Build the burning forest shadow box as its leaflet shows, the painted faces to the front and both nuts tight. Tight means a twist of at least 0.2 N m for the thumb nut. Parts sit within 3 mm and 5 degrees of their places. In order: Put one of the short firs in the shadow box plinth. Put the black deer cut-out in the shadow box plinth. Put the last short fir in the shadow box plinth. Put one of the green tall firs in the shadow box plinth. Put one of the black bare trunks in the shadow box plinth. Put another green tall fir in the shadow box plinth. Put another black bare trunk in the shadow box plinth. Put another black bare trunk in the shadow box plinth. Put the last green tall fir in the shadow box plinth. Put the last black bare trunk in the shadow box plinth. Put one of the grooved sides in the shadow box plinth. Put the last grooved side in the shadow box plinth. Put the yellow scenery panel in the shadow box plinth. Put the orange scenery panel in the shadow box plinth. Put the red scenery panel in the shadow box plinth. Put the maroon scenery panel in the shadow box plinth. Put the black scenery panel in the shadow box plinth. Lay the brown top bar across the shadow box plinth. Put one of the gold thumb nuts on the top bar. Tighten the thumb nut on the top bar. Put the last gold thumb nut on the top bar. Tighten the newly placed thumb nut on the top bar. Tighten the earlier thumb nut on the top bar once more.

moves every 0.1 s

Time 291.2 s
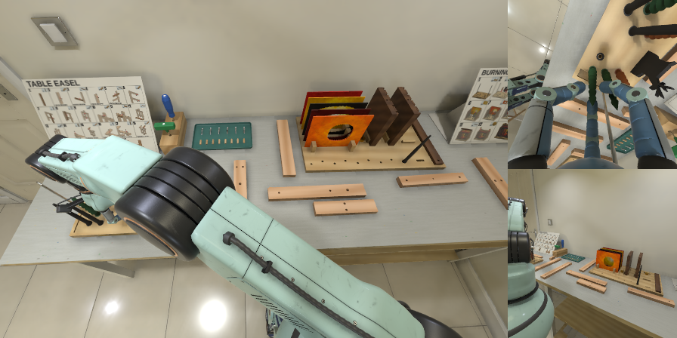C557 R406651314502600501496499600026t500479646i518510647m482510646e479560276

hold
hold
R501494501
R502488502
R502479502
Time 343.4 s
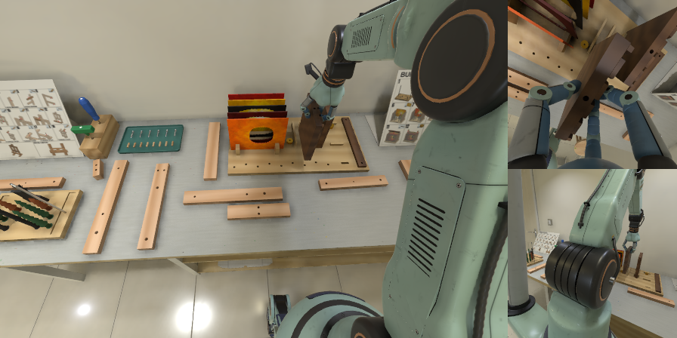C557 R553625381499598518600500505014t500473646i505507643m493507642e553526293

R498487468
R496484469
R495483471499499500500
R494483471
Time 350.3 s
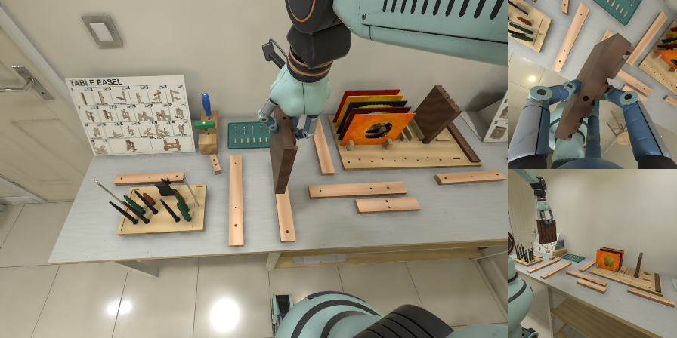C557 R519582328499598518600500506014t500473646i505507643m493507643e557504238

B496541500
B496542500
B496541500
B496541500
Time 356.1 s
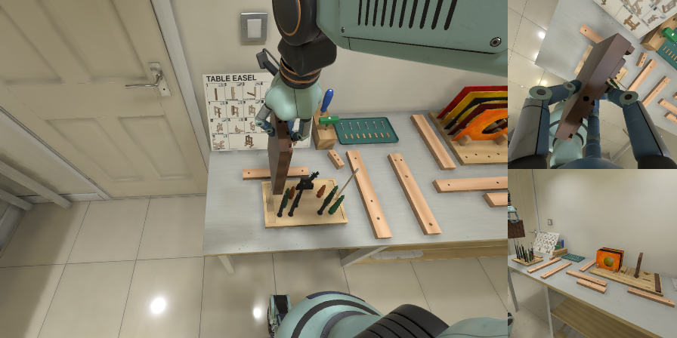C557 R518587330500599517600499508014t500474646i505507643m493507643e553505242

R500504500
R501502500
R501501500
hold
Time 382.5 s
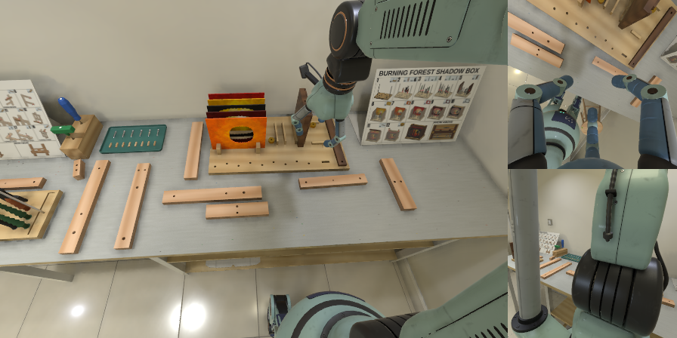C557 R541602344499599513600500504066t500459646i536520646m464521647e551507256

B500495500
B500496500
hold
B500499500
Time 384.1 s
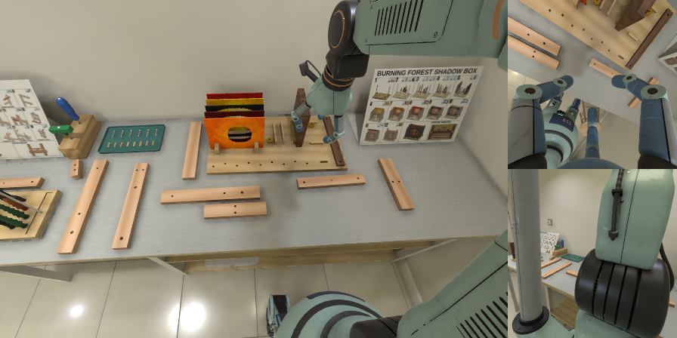C557 R542604350499599513600500504066t500459646i536520646m464521647e551508261

R504510532
R505512537501500500500
R506514541502500500500
R508515542m499500500
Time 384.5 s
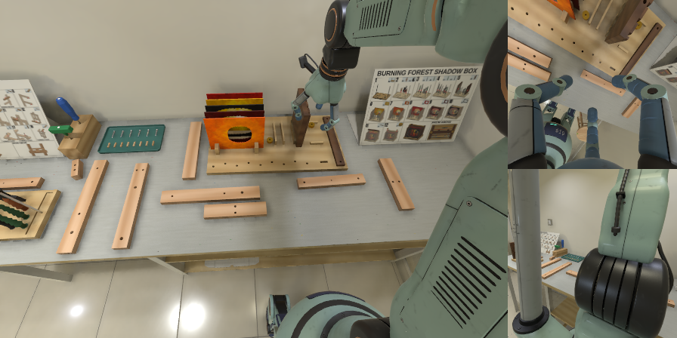C557 R544609367499599515600500504067t500458646i536520646m464521647e550514275

R509515542502500500500
R509516542
R508516544502500500500
R507515546t500499500i501501500m499501500
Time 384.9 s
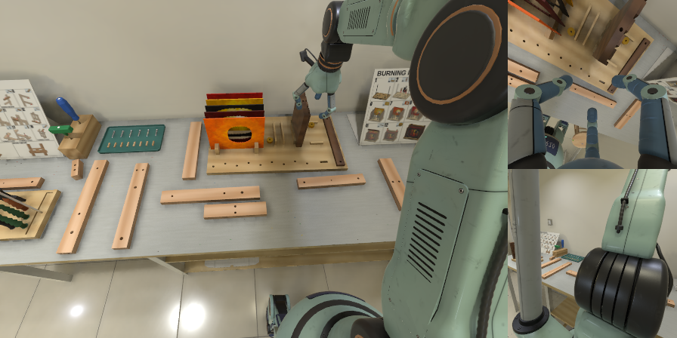C557 R548616385499599516600500504067t500458646i536520646m464521647e551525291

R506515545502501500500
R506516545503501500500
R505518542
R504520537
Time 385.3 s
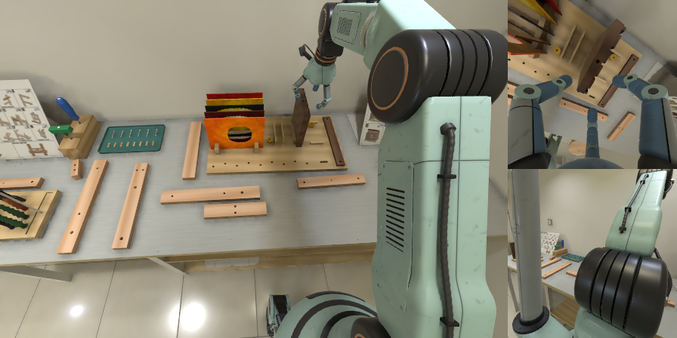C557 R550623404499599517600500504069t500458646i536521646m463521647e552540307

R501521529
R498520521
R497515514
R498510509
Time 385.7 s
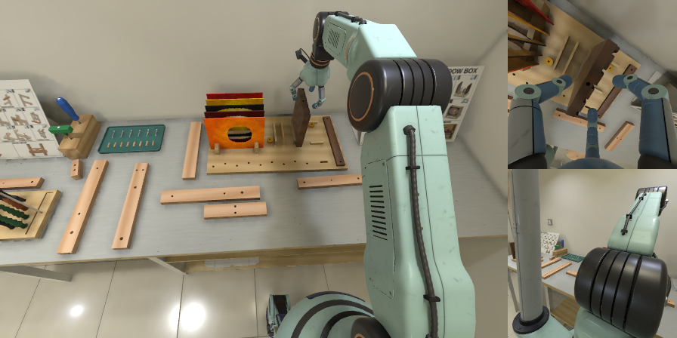C557 R550631412499598518600500504069t500458646i537521646m463521647e552553315

R499505505
hold
hold
hold
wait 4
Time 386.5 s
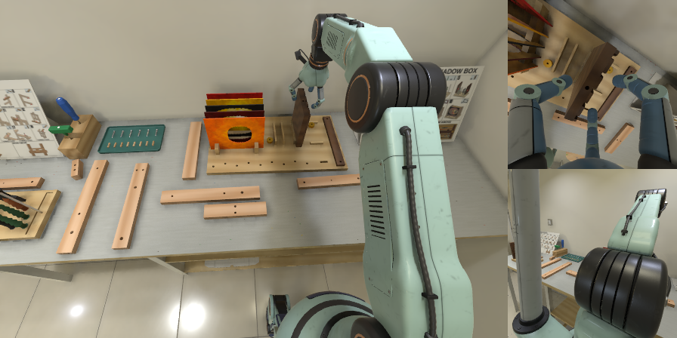C557 R550632413499598518600500504069t500458646i537521646m463521647e552555316

hold
R501504499
R501508499501500500500m501499500
R501512498t500504500i495497500m506497499
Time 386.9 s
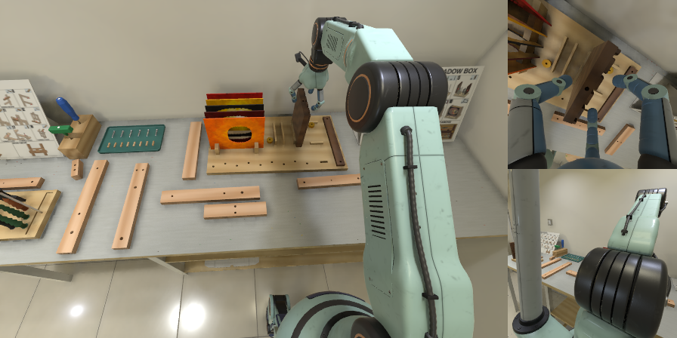C557 R550634413499598519600500504068t500458646i536521646m463521647e552555316

R501515498t500503500i498499500m503498500
R501518499t500507499i492495499m508496499
R501518499t500500501i500500501m500500501
R500514500t500499500
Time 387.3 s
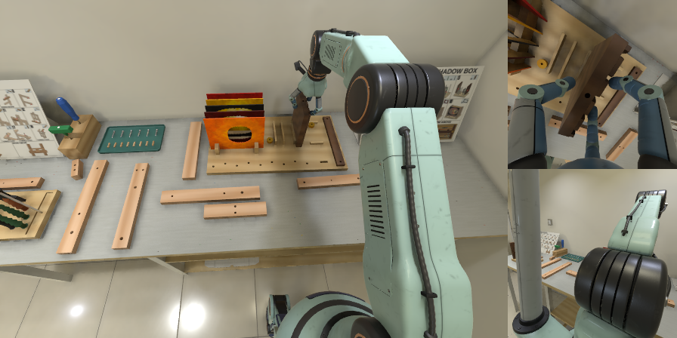C557 R551641412499598519600500504058t500462647i532518646m468518646e552556316

R500509500
R500504500m498501500
hold
hold
Rt500504501i495497500m505497500
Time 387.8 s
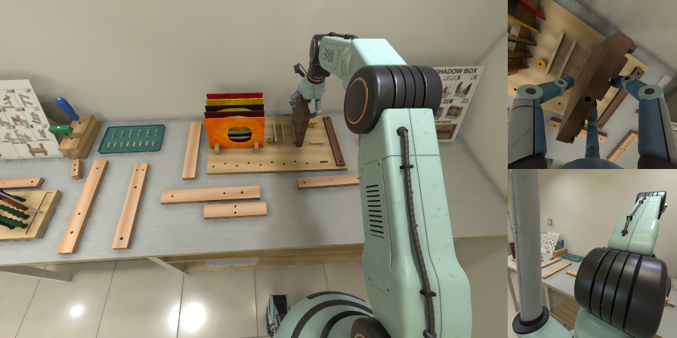C557 R551643412499598519600500504063t500460646i534520647m466520647e552557317

Rm505497500
Rt500505500i495497500
Rt500506500i495497500m505497500
Rt500506500i495497500m505497500
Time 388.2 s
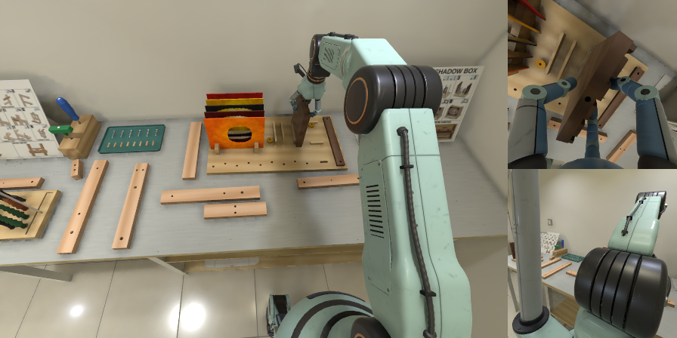C557 R551643412499598519600500504051t500466647i528516647m471517647e552557317

Rt500506500i495497500
Rt500506500i495497500m505497500
Rt500506500i495497500m505497500
Rt500506500i495497500m505497500
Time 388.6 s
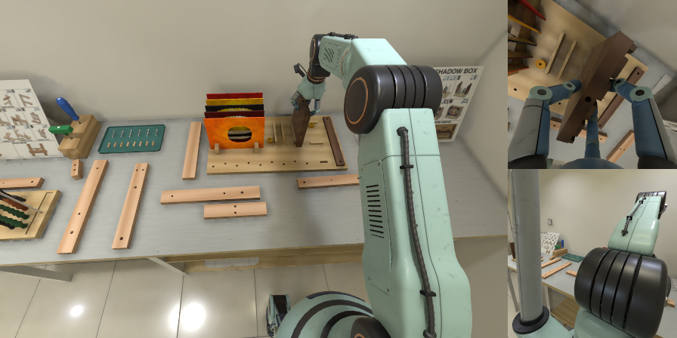C557 R551643412499598519600500504037t500473647i522513647m477513647e552557317

Rt500500499i495497500m505497500
Rt500499499i494496499m505497499
Ri494496499m500500499
Ri494496500
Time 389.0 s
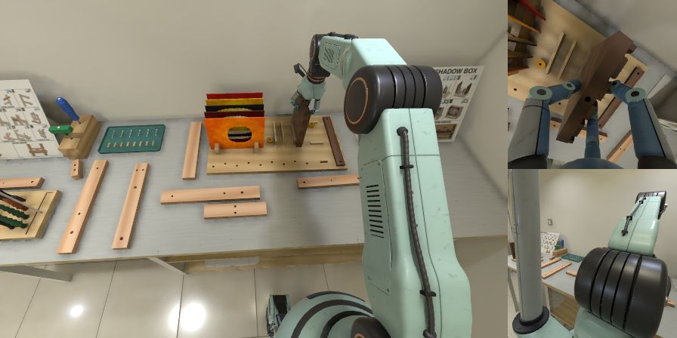C557 R551643412499598519600500504030t500473647i518511647m482511647e552557317

Ri495497500m498501500
Ri495496499
Rt500501500i494495499
Ri494495499
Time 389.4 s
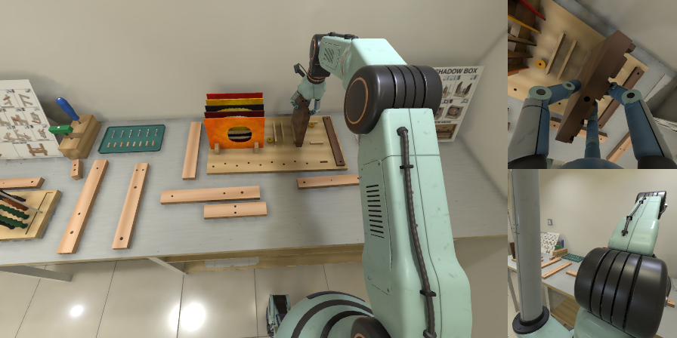C557 R551643412499598519600500504029t500472647i513509648m480512646e552557317

Rt500501500i494495499
Ri494495498
Ri494494498
Rt500506498i493494496m504497498
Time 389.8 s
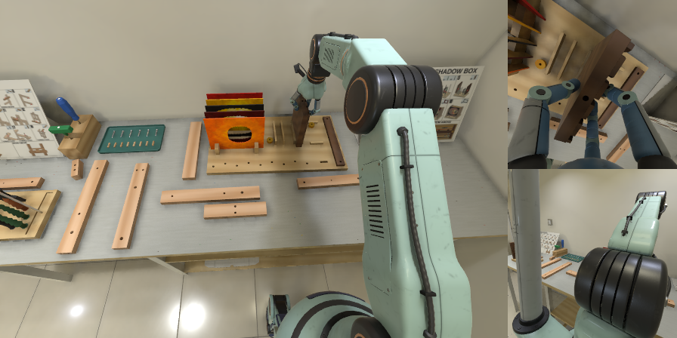C557 R551643412499598519600500504027t500471647i508507648m480512646e552557317

Rt500518493i480486485m519489490
Rt500529486i470480472m530482479
Rt500532483i470477468m530483477
Rt500532482i472477470m522484482
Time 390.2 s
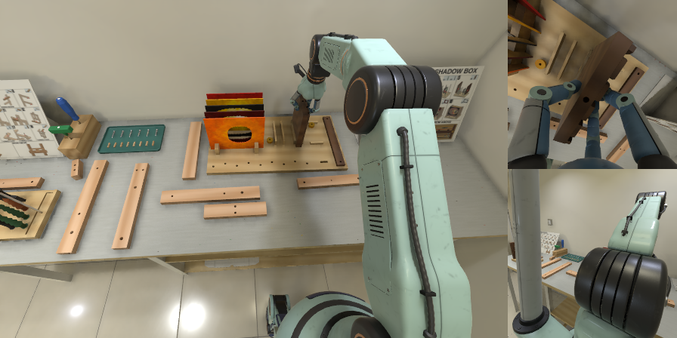C557 R551643412499598519600500504014t500474646i501507644m491508641e552557317

Rt500531483i473477471m523484481
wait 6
R500498499
hold
hold
R500497500
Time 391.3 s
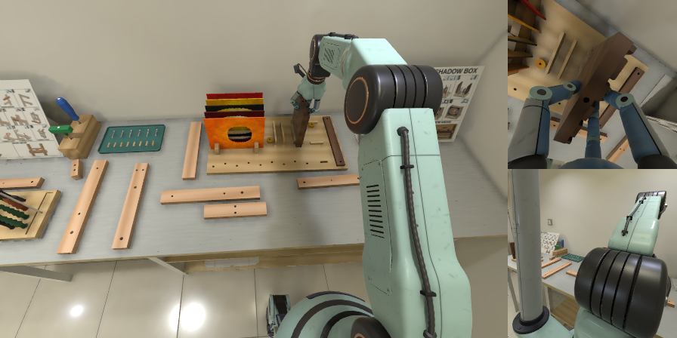C557 R551643412499598519600500504014t500474646i501507644m491508641e552557317

R500495500t500531483i474476472
R500493500
R500491500
R499490500
